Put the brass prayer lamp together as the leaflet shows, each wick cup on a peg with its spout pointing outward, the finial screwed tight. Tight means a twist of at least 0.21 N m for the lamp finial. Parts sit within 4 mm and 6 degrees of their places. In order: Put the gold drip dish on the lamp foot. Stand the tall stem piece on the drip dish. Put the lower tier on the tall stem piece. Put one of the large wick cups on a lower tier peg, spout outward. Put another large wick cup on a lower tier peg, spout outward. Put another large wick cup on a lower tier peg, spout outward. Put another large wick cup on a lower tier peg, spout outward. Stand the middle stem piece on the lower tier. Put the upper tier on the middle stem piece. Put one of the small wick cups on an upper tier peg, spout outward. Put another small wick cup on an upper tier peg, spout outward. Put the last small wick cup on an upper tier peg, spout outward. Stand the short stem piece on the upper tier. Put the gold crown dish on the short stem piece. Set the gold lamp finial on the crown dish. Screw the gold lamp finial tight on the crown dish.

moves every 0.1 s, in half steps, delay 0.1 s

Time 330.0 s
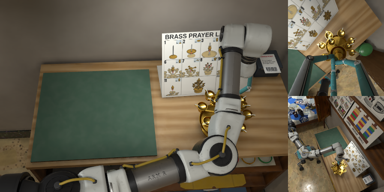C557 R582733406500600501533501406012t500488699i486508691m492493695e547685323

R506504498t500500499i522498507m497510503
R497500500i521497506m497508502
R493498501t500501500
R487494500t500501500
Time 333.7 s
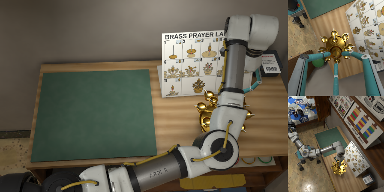C557 R584726405500600499572500570042t500473699i524514699m476514699e546682326

R494534499t500498501i502501501m498501501
R495528497
R497518497
R497512497
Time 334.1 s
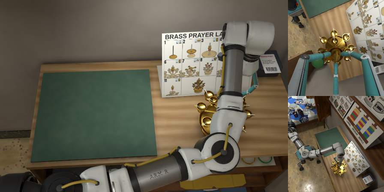C557 R584732405500600499572500570041t500473700i523513699m477513700e547683324

hold
hold
hold
Rt500503500i497499500m503499500
Rt500508500i493496500m507496500
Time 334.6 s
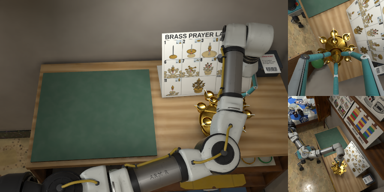C557 R584733405500600499572500570041t500473700i523513700m477513700e547683323

Rt500503499i496498499m504498499
Rt500511496i485491495m515491495
Rt500504500i497498500m503498500
Rt500498501i501501501m499500501
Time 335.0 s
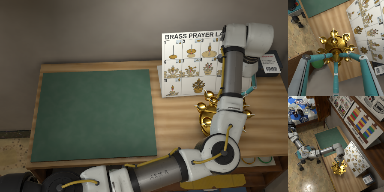C557 R584733405500600499572500570026t500480698i516509698m483510698e547683323

Rt500507498i488493496m512493496
Rt500518493i475485489m526485489
Rt500525490i468481484m533481484
Ri469482485
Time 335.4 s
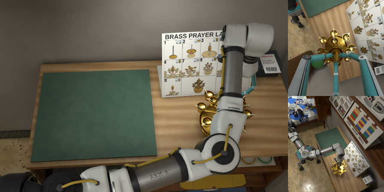C557 R584733405500600499572500570023t500482698i515509698m484509698e547683323

hold
R497500497t500522492
R497504497m531481485
R497506497
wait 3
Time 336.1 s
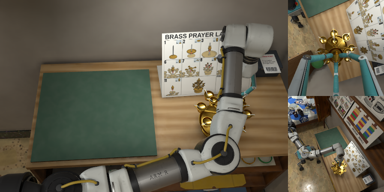C557 R584733405500600500572500570023t500482697i515509698m484510698e547683323

hold
R497504497500512500500
R497504497500520500500
R497504497500522500500
hold
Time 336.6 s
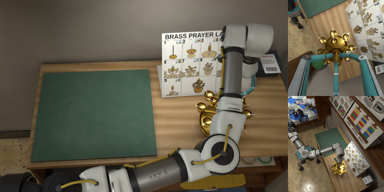C557 R584733405500600500575500567023t500482697i516509698m485510698e547683323

R496504498
Ri468484486m528479486
hold
hold
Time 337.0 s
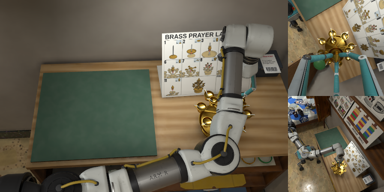C557 R584733405500600500578500562023t500482697i516508698m486511698e547683323

R496504498500512500500i467485485m528478486
R496504498500522500500
R496504498500522500500
Ri466486486m527477486
Ri465487485m526476486
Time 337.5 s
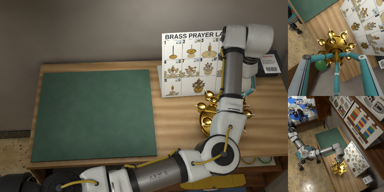C557 R584733405500600500583500556023t500482697i517507698m487511698e547683323

Ri465488485m525475486
hold
Ri465489485m525474486
hold
Ri465489485m525473485
R496504498500506500500
R496504498500516500500i464490485m525472485
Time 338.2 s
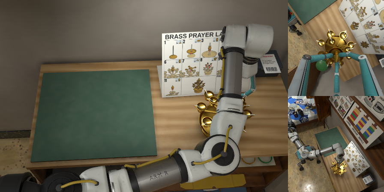C557 R584734405500600500584500554023t500482697i516507698m486511698e547683323

R496504498500520500500
hold
R497504497498510501500i464492485m525471485
hold
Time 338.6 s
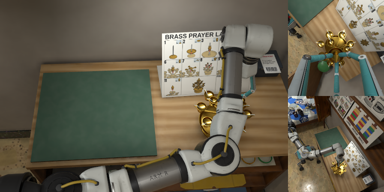C557 R584734405501600500588499547023t500482697i516507698m486511698e547683323

hold
Ri463494485m524470485
hold
Rt501522492m523469485
hold
R497504497500510500500t501522492i462495486m523468485
R497504497500516500500
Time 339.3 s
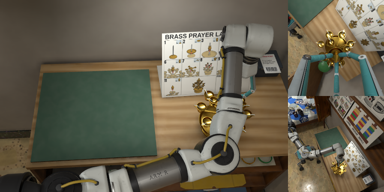C557 R584734405500600500588500547023t500482697i516507698m485511698e547684323

R497504497500516500500
Rt501522492i462497485
Rt501522492m523467484
hold
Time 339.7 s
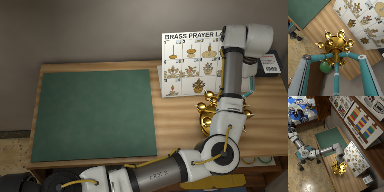C557 R584734406500600500591500541023t500482697i516506698m485511698e547684323

Rt501522492i462499485m522466484
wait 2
R497502497500512500500t501522492i462500486m523466484
R498502494500518500500
R499502496500518500500
hold
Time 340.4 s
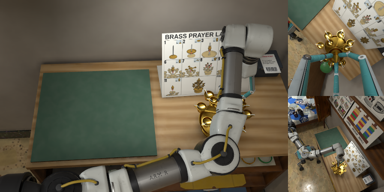C557 R584734406500600500592500538023t500482697i515507697m484511698e547684323

Rt501521492i461502486m523465484
hold
hold
R499502493t501521493i464502487m524464484
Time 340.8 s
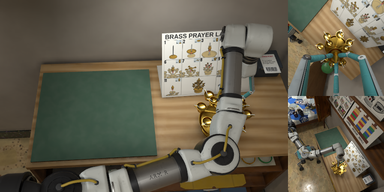C557 R584734406500600500594500535023t500482697i514507697m483511698e547684323

hold
R495502494498504501500t501523492i480487491m524464483
R499500498t500522493i503477499m525505494
Rt500517496i512484505m519511499
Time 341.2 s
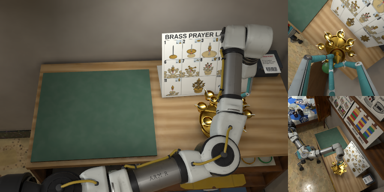C557 R583734405500600500594500534024t500486696i479511685m492483691e547684323

Rt500512498i517488508m513513501
R501500502t500507499i523494510m505514503
R497500500t500504499i525495510m502516503
R495496497t500503499i527497510m500516503
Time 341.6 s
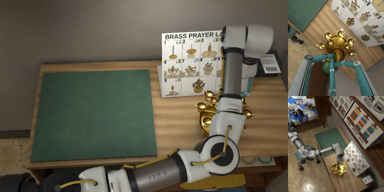C557 R583734404500600499594501533020t500485698i481508688m493488694e547684323

R492494496t500502500i526498510m499515503
R489490499t500500501i525498509m499513503
R489484499t500501501i520497508m500510503
R487476500t500499500i523498507m497510502
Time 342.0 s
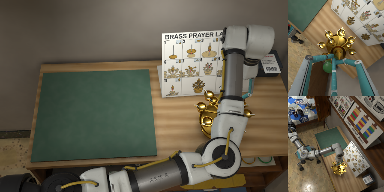C557 R584733403500600499595500532012t500486699i489509692m491497696e547683321

R489470499t500497500i522506507m495509502
R489464499i524505506
R487460500i525503507m498503501
R488460502i524498505
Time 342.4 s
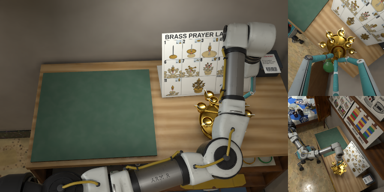C557 R584729402500600499595500532019t500484699i501516696m486507699e548683321

R490462500i521494504
R496468495t500494501i508495500m495503500
R499476496t500489500i503500498m490506499
R500486500t500489500i500503498m490506500
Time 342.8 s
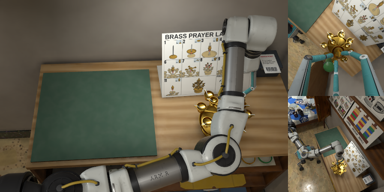C557 R582724403500600499594500533030t500482699i526512702m485509700e547682323

R500494503
R502500506i499502499
R505504506t500499500
R505508506
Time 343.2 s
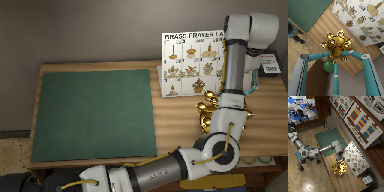C557 R583722404500600499594500533046t500471699i526515700m475515700e546682324

R503512507
R501512504
R498508501
hold
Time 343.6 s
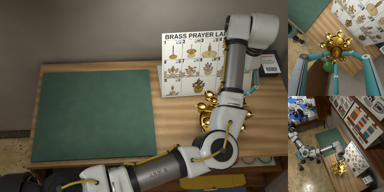C557 R584724405500600499594500533046t500471699i525515699m475515700e546682326

hold
hold
hold
R497508497m501499500
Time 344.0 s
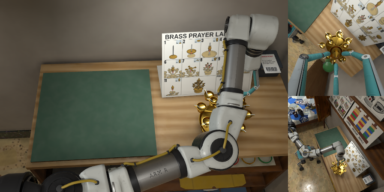C557 R584725405500600499594500533046t500471699i525515699m475515700e546682326

R497518497t500507498i492495498m509495497
R497530497t500502500i499499500m502499500
R497534497t500505499i495497499m506496498
R497532497t500512497i486492496m514492496
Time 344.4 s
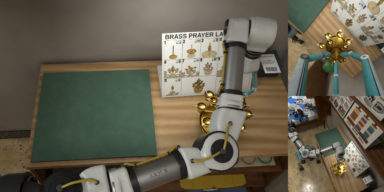C557 R584728405500600499594500533037t500474699i522512698m480512699e546683325

R497524497t500499501i501501501m498501501
R497518497t500495502
R496514498t500491503i509505503m490506503
Rt500498501
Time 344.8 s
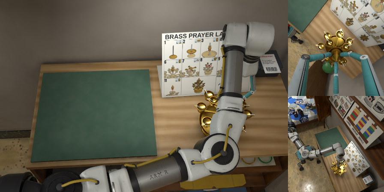C557 R584733405500600499594500533037t500474699i521513699m479512699e547684324

Ri501500500m499501500
hold
Rt500504500i497499500m503498500
Rt500506499i493496500m507496500
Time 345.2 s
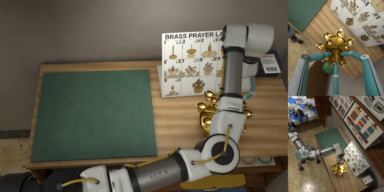C557 R584733405500600499594500533041t500474700i523513699m477514700e547684323

Rt500507499i491495500m504497500
Rt500506500i496497500m505497500
Rt500505500i499500500m504498500
Rt500507498i490494497m510494497
Rt500513494i481489492m518489492
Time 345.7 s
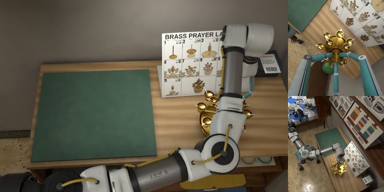C557 R584733405500600499594500533027t500480700i517510700m483510700e547684323

Rt500515494i478487491m520488491
Rt500514495i481489492m518490493
Rt500517495i478487491m521489492
Rt500518494i477487490m522488491
hold
R497498497500502500500m523488491
R497498497500510500500
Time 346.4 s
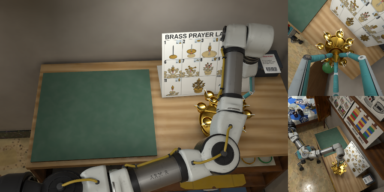C557 R584734405500600499594500533024t500481698i516509699m484509699e547684323

R497498497500520500500
R497498497500528500500
R497498497500532500500
R496498498502534499500
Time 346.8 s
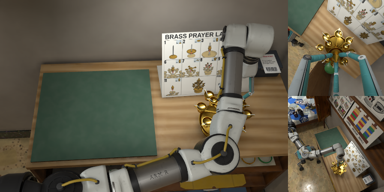C557 R584734405500600499597500523024t500481698i517508699m485510699e547684324

R496498498502534499500t500520493i471487488m524483489
Rt500523492i467486486m526480487
R496498498500514500500t500525490i463486483m528477485
Rm527476485
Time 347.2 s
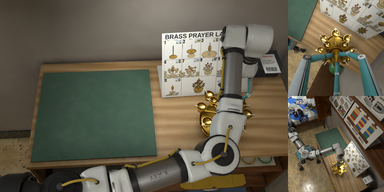C557 R584734405500600500600500508023t500482698i518506699m487512699e547684323

Rt500525491i462488483m527475485
Ri462488484m526474485
hold
Ri462489484m526473485
hold
R499496498500508500500t501524491i461490484m525472485
R499496498500520500500
R499496498500524500500i461491484m525471485
